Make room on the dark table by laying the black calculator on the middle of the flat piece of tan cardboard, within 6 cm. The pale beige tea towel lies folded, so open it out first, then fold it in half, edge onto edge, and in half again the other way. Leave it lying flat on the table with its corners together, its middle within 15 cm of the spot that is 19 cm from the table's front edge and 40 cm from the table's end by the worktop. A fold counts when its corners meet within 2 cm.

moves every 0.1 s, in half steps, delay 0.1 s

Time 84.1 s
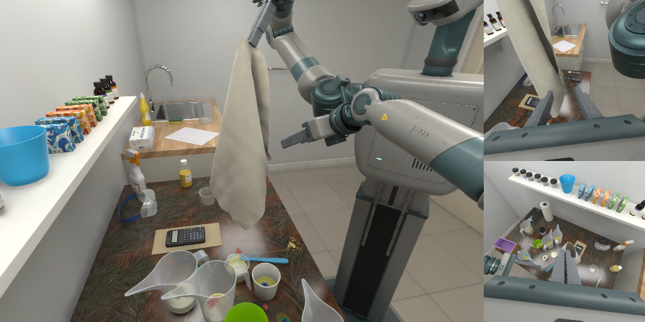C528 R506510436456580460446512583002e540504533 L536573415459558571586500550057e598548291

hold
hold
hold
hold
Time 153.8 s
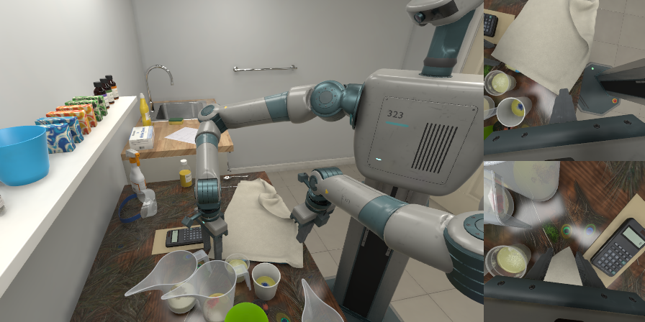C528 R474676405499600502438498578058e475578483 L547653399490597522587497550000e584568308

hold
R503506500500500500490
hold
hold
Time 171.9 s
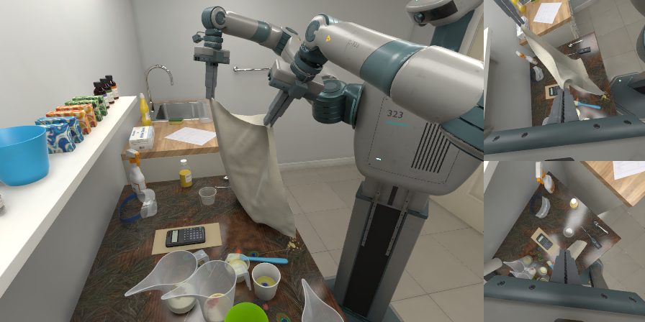C528 R470557489488599489574516566002e548513539 L517559421461583539592536516003e578524319

R507420536485542507500e528492502 L418420496510500531500e510464505
R508426525484542509500e518506506 L409426488510500533500
R508432519482542507500e514512507 L404430482511500535490
R506438516482542507500e509516508 L400436477511500535500
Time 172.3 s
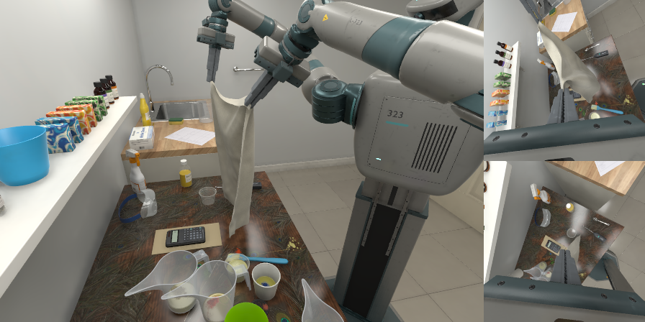C528 R471543495481597484587525543002e553514540 L502545420448573544585550518003e580517320

R503444513482542507500e504520507 L398442476511500535500
R505450506484540506500e507512505 L403450475510500533500
R508460501485538504500e510504502 L410460474511498532500
R509472492492532499500e499496498 L420472473512498529500
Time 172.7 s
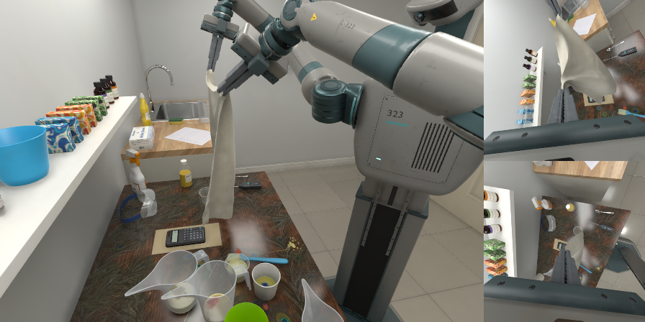C528 R471535497474594480593531521002e554517541 L486537416437561548576562520003e579521320

R510486484496528493500e482498497 L426484471512498524500
R509498477499524490500e474492493 L432494469511498522500
R507506471501522489500 L433504467511498519500
R508510469501520489500 L436508468511498519500
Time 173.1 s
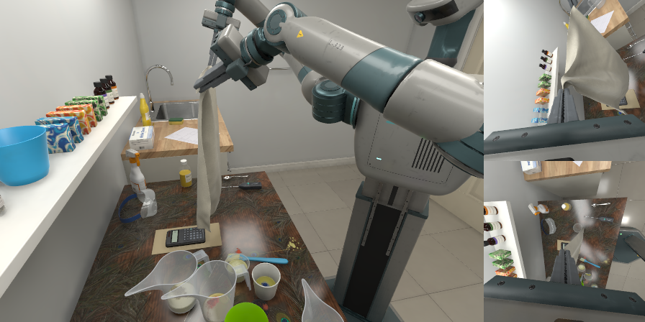C528 R472532494473594482596528501002e553516541 L470533411428546551564572526003e577528319

R511508470501520489500 L443508470511498519500
R510506478501514492500 L464504478
L483500489
hold
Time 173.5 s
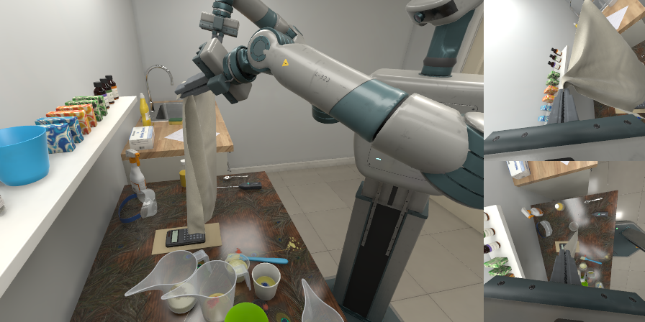C528 R473534490477596485597522491002e552511539 L461535406424537553558576530003e575538319

hold
hold
hold
hold
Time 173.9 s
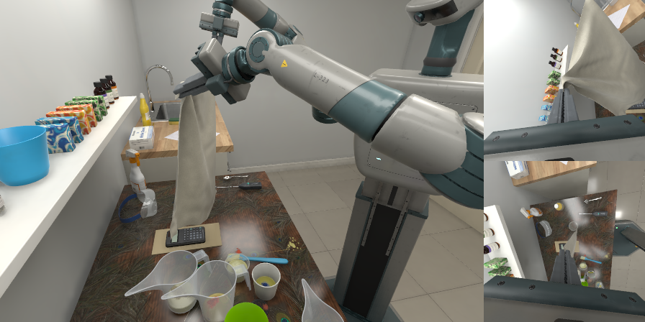C528 R473534489477596485597521491002e552510539 L460535406423536553557576530003e575538319

R504496499 L504496499501500502500
L506496500
R506496500
hold
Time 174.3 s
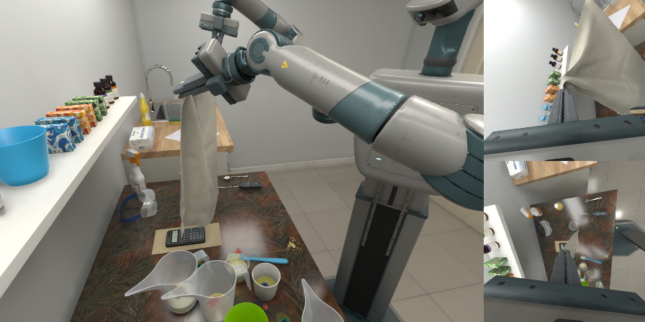C528 R473534489477596485597522491002e552510539 L461535406423536553557576531003e575538319

hold
hold
hold
hold
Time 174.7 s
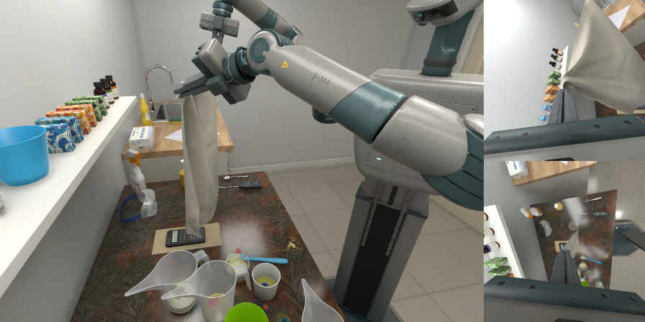C528 R473534489477596485597522491002e552510539 L461535406423536553557576531003e575538319

hold
hold
hold
hold
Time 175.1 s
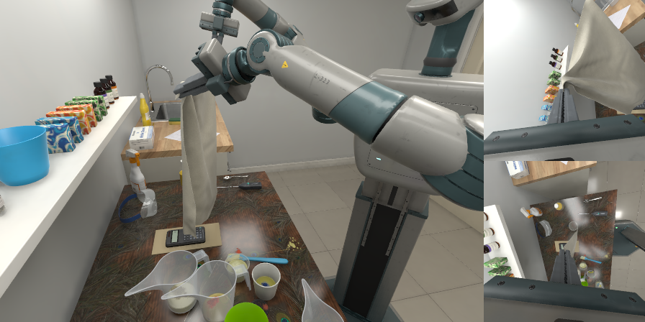C528 R473534489477596485597522491002e552510539 L461535406423536553557576531003e575538319

hold
hold
hold
hold
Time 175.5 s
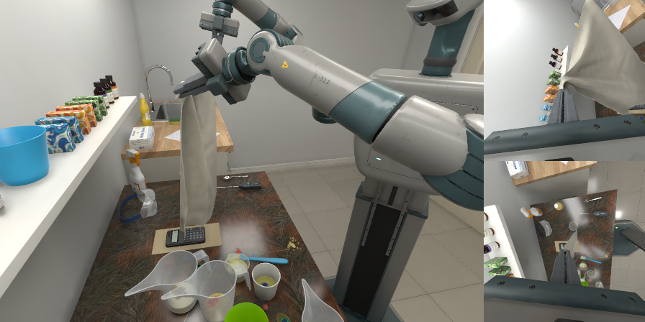C528 R473534489477596485597522491002e552510539 L461535406423536553557576531003e575538319

hold
hold
hold
hold
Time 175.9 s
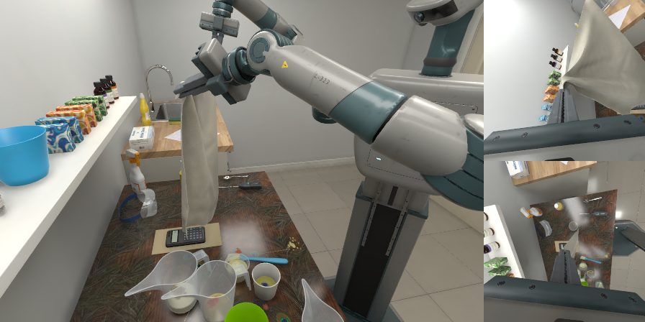C528 R473534489477596485597522491002e552510539 L461535406423536553557576531003e575538319

hold
hold
hold
hold
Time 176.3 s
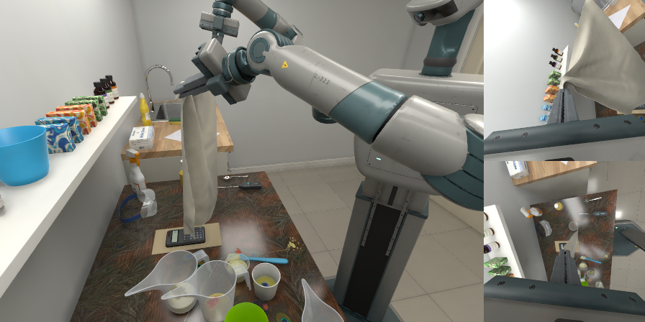C528 R473534489477596485597522491002e552510539 L461535406423536553557576531003e575538319

hold
hold
hold
hold
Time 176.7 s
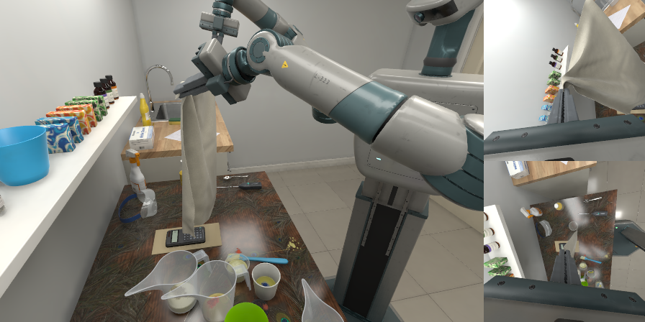C528 R473534489477596485597522491002e552510539 L461535406423536553557576531003e575538319

hold
hold
hold
hold
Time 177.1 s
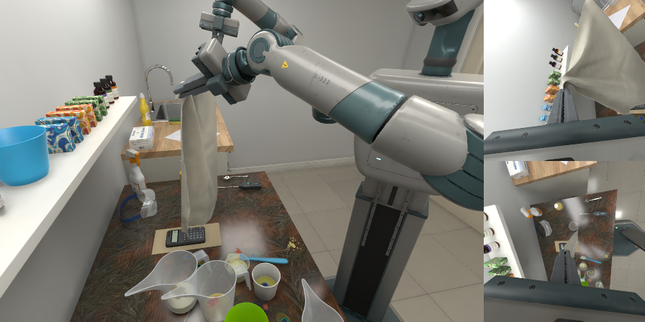C528 R473534489477596485597522491002e552510539 L461535406423536553557576531003e575538319

hold
hold
hold
hold
hold
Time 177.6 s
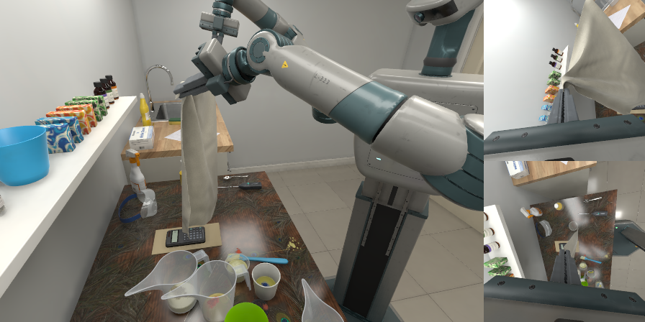C528 R473534489477596485597522491002e552510539 L461535406423536553557576531003e575538319

hold
hold
hold
hold
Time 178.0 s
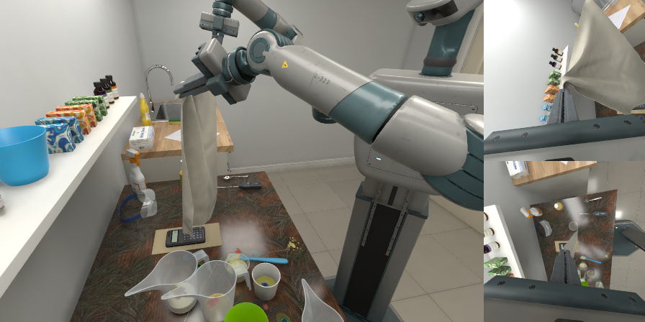C528 R473534489477596485597522491002e552510539 L461535406423536553557576531003e575538319

R522512513499504493500 L509510508
R539528525501506486500 L516526516
R544544528505506481500 L517540517
R538552520512504480500 L516548516
R526556509514502480500 L512554505
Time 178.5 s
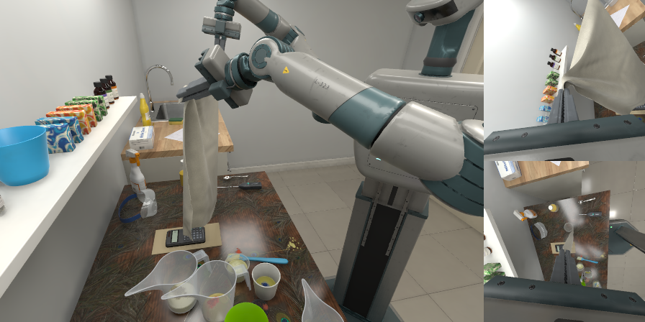C528 R477538492483598486598515488002e554511539 L462538408423535553557576531003e575541318

R518556503516500479500e476494494 L513558500
R520558499514502480500e476500497 L519558495499498496500
R529558497511504483500 L530558495498498491500
R543560495508506485500 L544560497497498487500
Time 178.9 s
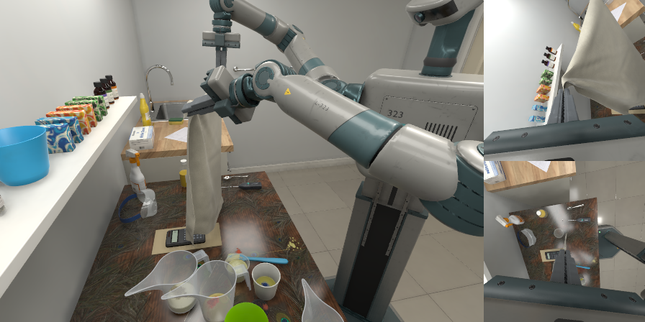C528 R481548493495600495599504488002e552510539 L464549408423536553557576531003e576547316

R555562493507508484500 L556564495496496483500
R567568493508510478500 L569568492493496477500
R576572491511514473500e499498498 L576574488491494468500e514486480
R582578489513514468500 L583578487490494464500
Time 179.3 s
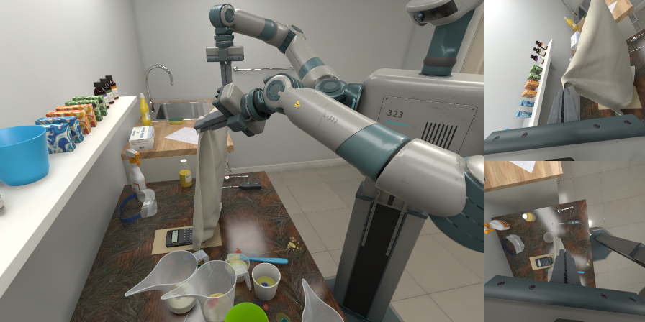C528 R487558492504600499599496485002e553511539 L470558407425542551562572531003e579551312

R585578489514516467500 L586580487491492461500
R588580489513516468500 L589582488491494461500
R590578489513516468500e485496494 L592580488489494459500
R591578486513516468500e476500497 L593580487488494461500
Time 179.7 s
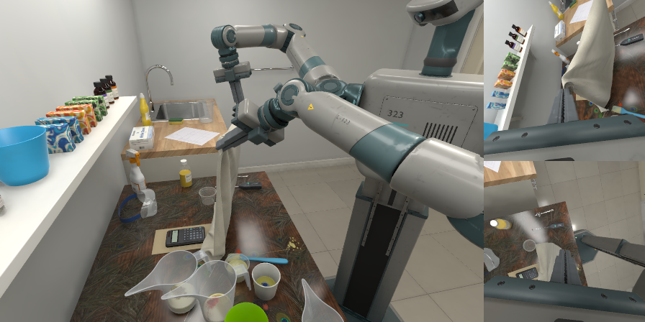C528 R503574490525597507594478474002e553509538 L486574405435561545576558530003e581548308

R591576486511516467500e466504494 L595580488488492461500
R589578488511516467500e459506492 L593580487488492461500
R589578488513516468500e458508494 L592580485489494459500
R586578487510514471500e461514497 L591578486490494464500
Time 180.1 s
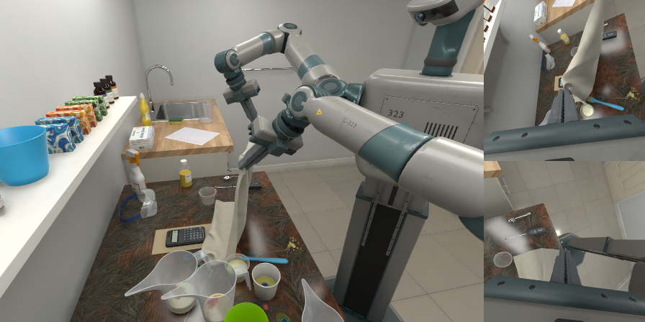C528 R518588488544589510585462463002e549509538 L502588403449577538586541531003e583547307

R585576486506514476500e467514499 L591578486491492468500
R583578487502514480500e471496490 L589580488491490474500
R583578487499514483500e467476483 L586580487492490478500
R583578487496514485500e454458468 L585580489493490480500
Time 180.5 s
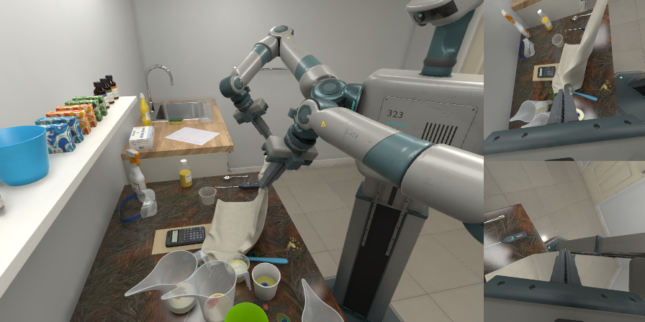C528 R530601485557581510575453455002e543511537 L515600400462587532591527533003e584548305

R581578487495514488500e435456458 L583580487493490480500
R579578488495514488500e415462449 L583582487493490480500
R579578491497516487500e409492454 L583582487493490480500
R579580491497516487500 L582580489493490480500
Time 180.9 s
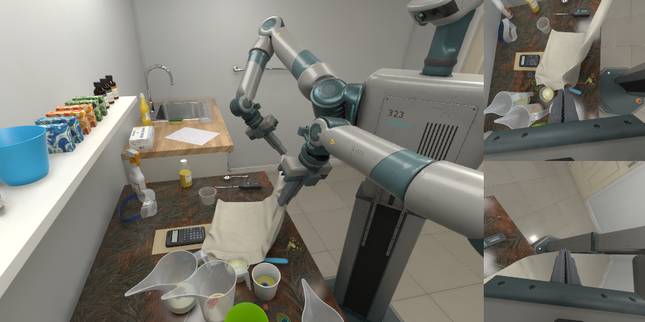C528 R546617483567575503565444449002e532504530 L531617398473593526591516538003e585553304

R580580490497516487500 L582580489492492481500
R580578490495514488500 L585578489492492481500
R579578488495514488500e408574475 L585580489492490481500
R578578487497514487500e383582452 L583580487492490481500
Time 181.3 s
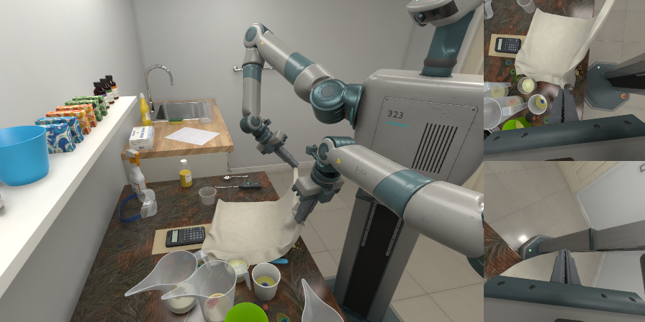C528 R560631481573568495555437444002e518511526 L545631396482596521590508543003e586560303

R576578488497514487500e370596432 L583580487493490480500
R575578489497514487500e380616429 L581578487493490480500
R575576489497514487500e398626435 L579576488495490481500
R573574491500510487500e412638433 L576574491496490485500
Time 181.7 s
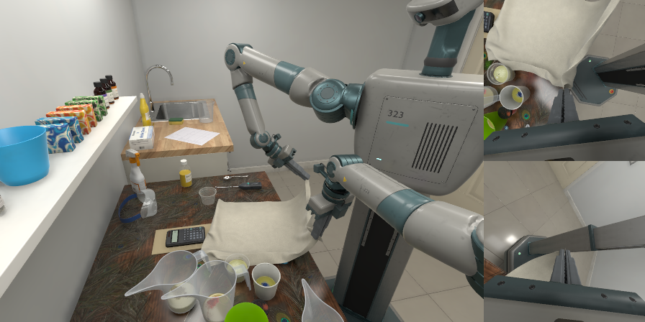C528 R573645479578561487544432442002e497527517 L559645394492598516588499548003e588568302

R570574493501508489500e429640434 L573574491497490487500
R567572493501506489500 L570572490498490488500
R563572494501506489500 L568570490499492490500
R560570494501504492500e485628458 L563568491498492491500
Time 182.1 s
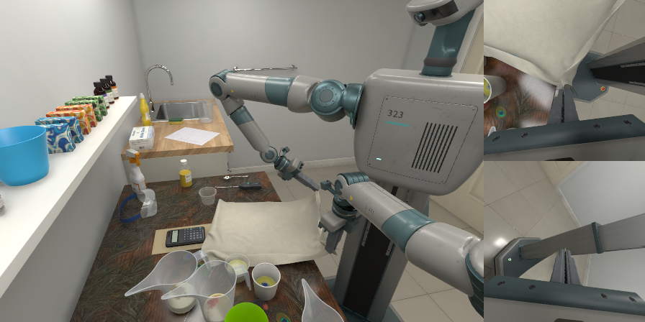C528 R585658477582555482535428440002e484552505 L571659392500599514584493553003e591577302

R557568494501504492500e503614476 L560566491499492493500
R555562493e518596493 L555560493498492494500
R550558494e523584499 L545552494
R531536497 L529532497499496498500
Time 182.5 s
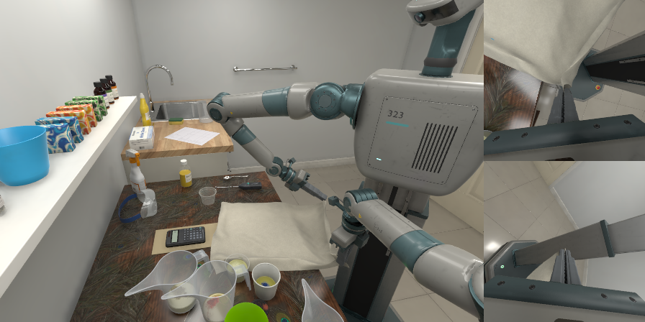C528 R593668476584550480529427439002e483573499 L580669391504599513582489557003e597587300

hold
L504502499
hold
hold
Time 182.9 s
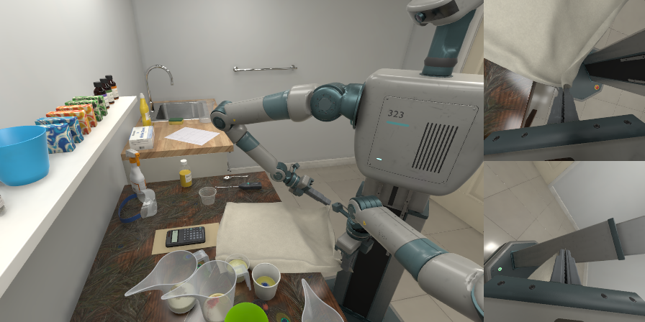C528 R598674475584550479529426439002e485579500 L585675390504599513580489559003e599590300

L503498500
hold
R501500502
R500502503 L500500500
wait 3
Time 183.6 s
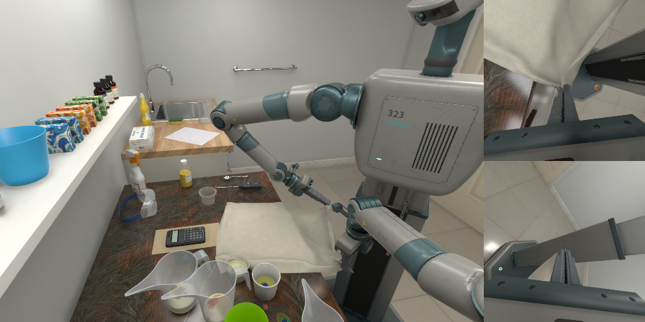C528 R598675475584550479529426439002e485579500 L585675390504599513580489559003e599590300

R480472504500498503500 L483472504500504503500
R454448507498496507500 L461448509501508507500
R435426510496494508500 L444426511501512510500
R431424511495494510500 L441424513501512510500e458432512
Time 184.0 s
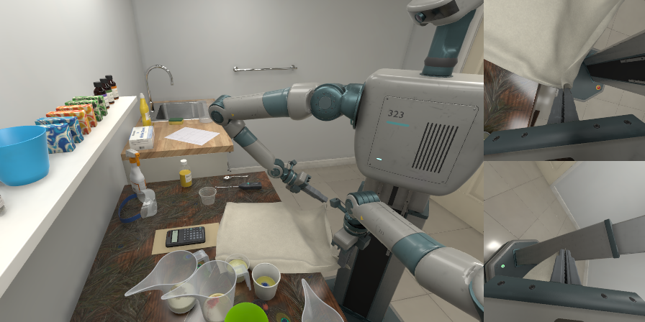C528 R593670476583552480531427440002e483573500 L580670391502599513582491556003e597587301

R431422511496492508500 L439420512501514507500e459428514
R429420512498492510500e513356525 L438420513502514509500
R427416512496488511500e519354516 L433418514502514512500
R424414515495484512500 L431416514503516516500
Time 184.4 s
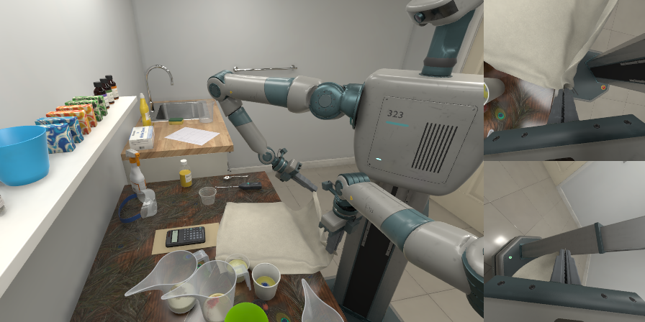C528 R582658478581556482537427442002e483550504 L571658393499599513586494550003e590575302

R421412515496480514500 L426412515504518520500
R418410517497476515500 L422410516505520522500
R416408518496476517500 L420408517507520523500
R415406520496474517500 L419406516507520523500
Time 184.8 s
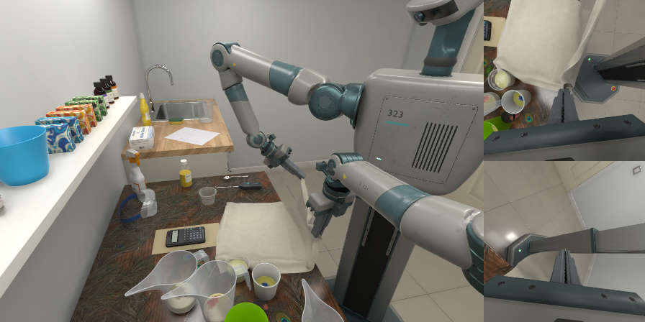C528 R567643480578562490550430449002e488523505 L558643395491598516591502541003e587565303

R412406519496474517500 L419406516507520523500
R412406519496474517500 L418406517507520523500
R410406518496476517500e588382489 L418406517507520523500
R412406519494476515500e598398501 L418404517508520525500
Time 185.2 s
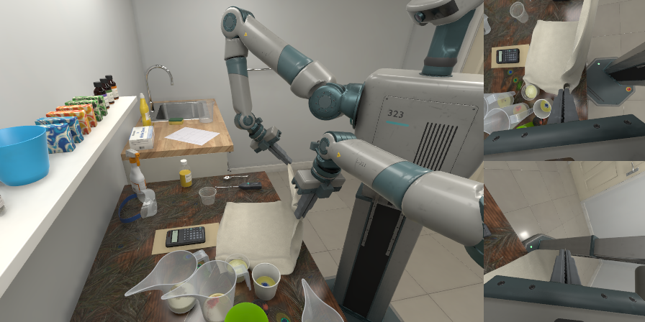C528 R549625484570571502566436461002e499497502 L541625398479595522595514528003e585555304

R410406518494474515500e598414504 L420404517508520525500
R412406519496474517500e592426498 L420404517508520525500
R413408518496474517500 L423406518507520523500
R418412517496476517500 L428412517507520523500
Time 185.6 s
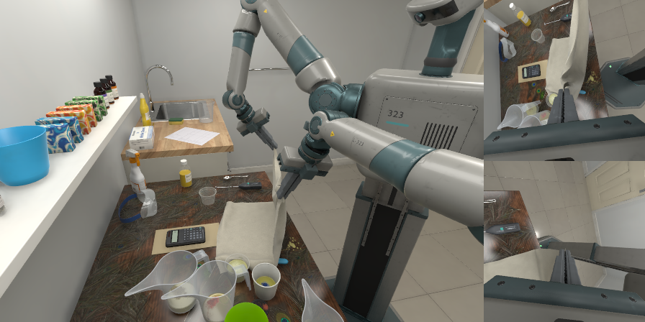C528 R534608488562578511577442473002e516479501 L527609401469590530595526518003e584548305

R429426512494478515500 L441424513504516520500
R444440511492480515500e564480517 L455438512501512517500
R454452507489480515500e574518566 L465448511497510515500
R457454510487480516500e587556610 L467452510497508515500
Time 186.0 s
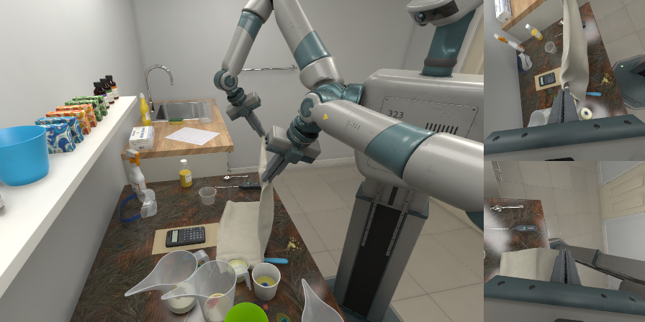C528 R521596490552584516585449486002e529470500 L516596403463586535593536509003e583544306

R457454510487480516500e586586627 L468450511497508515500
R455452512489480517500e574596616 L468448511497510515500
R449446511487478519500e561600600 L464444510497512518500
R441438511485474523500e551598585 L458436509497512521500
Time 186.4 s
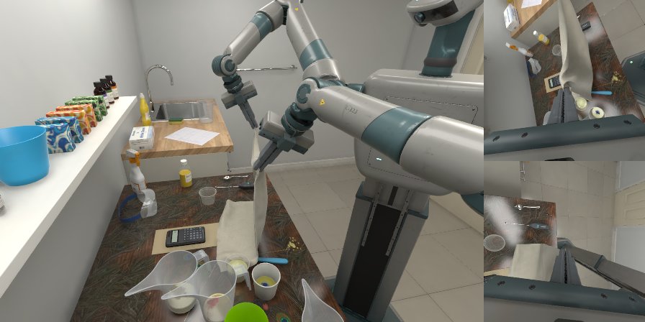C528 R513588492541590515591458500002e545481519 L510588406457583535589545503003e582540308

R434430511482470525500e544590570 L454428510497514524500
R432426513482468528500e534578555 L453424513495514522500
R431424514482466528500e524564540 L452422514495514525500
R431422514482466528500e510566536 L452422514495514525500
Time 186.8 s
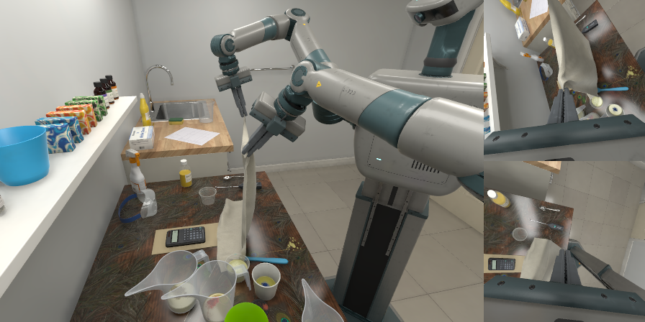C528 R501576494524596511595474520002e555497532 L501576407450578537583555495003e581535311

R431422511482466528500e503558529 L453422516495516525500
R432422510480466530500e501550523 L455422515497516524500
R437422512482466528500e499538517 L460420515495516522500
R444420511482466528500 L469420516494514521500
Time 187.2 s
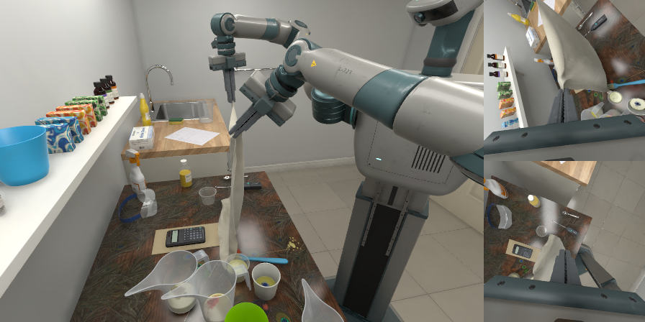C528 R491564496508600504592491538002e557507538 L494564410444573540575565486003e580530314

R453418513485464529500 L480416517493514519500
R460418515488464529500 L489418517492512515500
R467416517490464529500 L497416518491512511500
R473414515493464529500 L504416517489512509500
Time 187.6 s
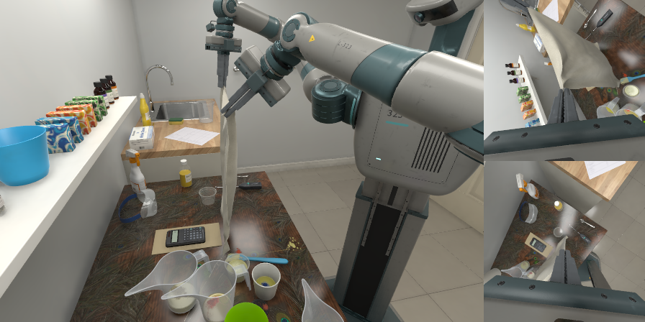C528 R480549499489599493580513559002e558512540 L488548413440568542565572477003e579525318

R477414517493464529500 L508414519489512509500
R479414515493464529500 L511414519489514509500e505442530
R485428513492470525500 L510426515491512508500e508442528
R491454508 L508452509e507456520
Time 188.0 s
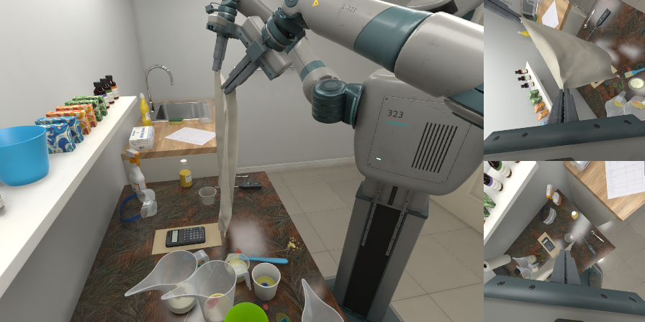C528 R476534501475596485562528573002e558515541 L489534416440568542559573467003e579516322

R498480504498492507500
L503494500
hold
hold
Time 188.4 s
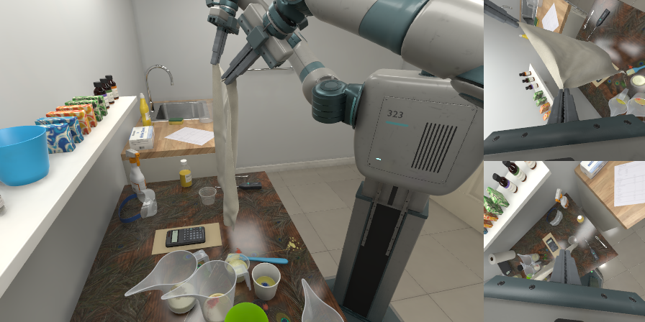C528 R475530502471594482556532576002e557516542 L490530417440568542558574465003e580510324

hold
hold
R507498502 L507498502
hold
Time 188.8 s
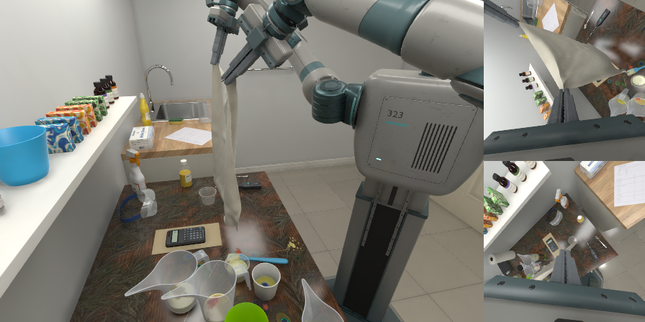C528 R475530502471594482556532576002e557516542 L489530417440568542558574465003e580510324

hold
hold
hold
hold
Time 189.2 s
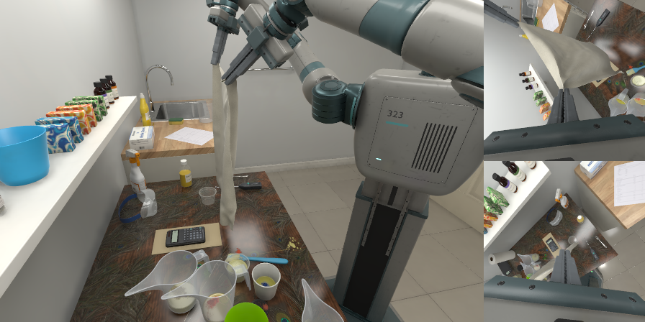C528 R475530502471594482556532576002e558516542 L490530417440568542558574465003e580510324

hold
hold
hold
hold
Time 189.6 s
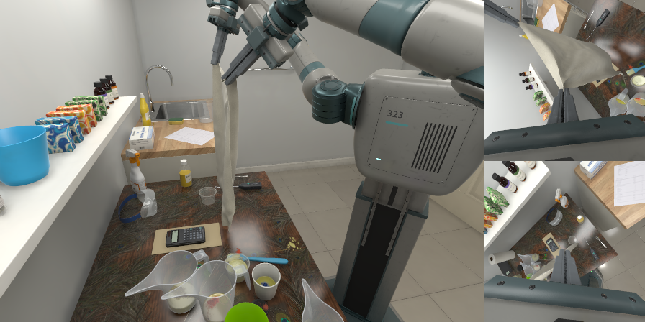C528 R475530502471594482556532576002e558516542 L490530417440568542558574465003e580510324

hold
hold
hold
hold
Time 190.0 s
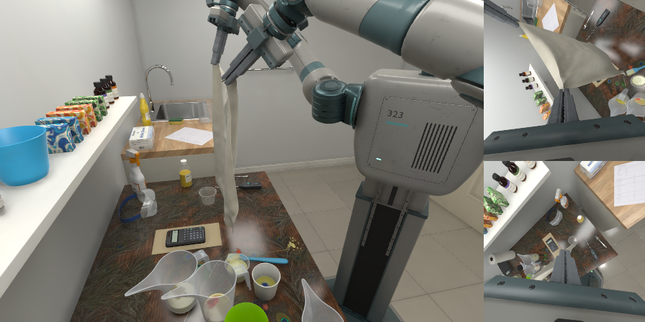C528 R475530502471594482556532576002e558516542 L490530417440568542558574465003e580510324

hold
hold
hold
hold
